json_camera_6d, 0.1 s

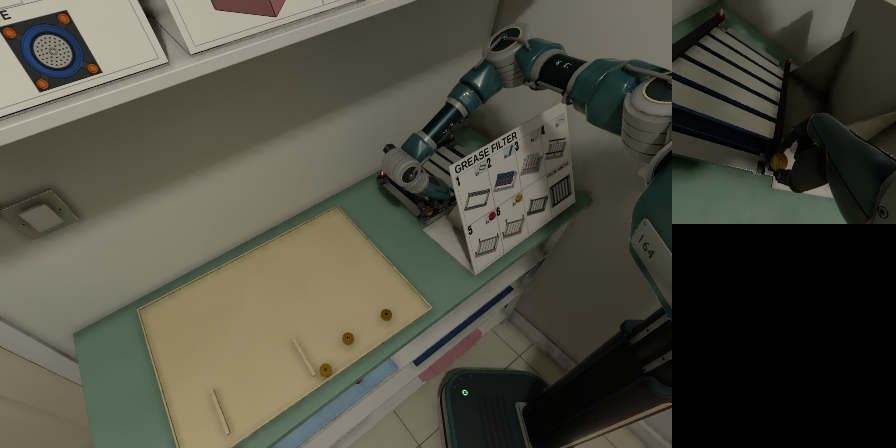R 258 -46 990, 7 65 76, 94 -29 16, 9, tips 7 30 125, 20 63 126, 6 45 70, -10 41 62, -21 41 56. Base. Camera 1649, -7 -65 -76
{"arm": {"position": [0.258, -0.046, 0.990], "rotation": [-0.324, -0.703, 0.633, 0.943, -0.292, 0.158], "gripper": 0.009, "thumb": [0.007, 0.030, 0.125], "index": [0.020, 0.063, 0.126], "middle": [0.006, 0.045, 0.070], "ring": [-0.010, 0.041, 0.062], "little": [-0.021, 0.041, 0.056]}, "base": [0.000, 0.000, 0.000]}

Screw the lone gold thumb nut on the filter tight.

{"arm": {"position": [0.258, -0.046, 0.990], "rotation": [-0.323, -0.703, 0.634, 0.944, -0.291, 0.158], "gripper": 0.000, "thumb": [0.018, 0.040, 0.123], "index": [0.017, 0.056, 0.124], "middle": [0.006, 0.045, 0.069], "ring": [-0.010, 0.041, 0.062], "little": [-0.021, 0.041, 0.056]}, "base": [0.000, 0.000, 0.000]}
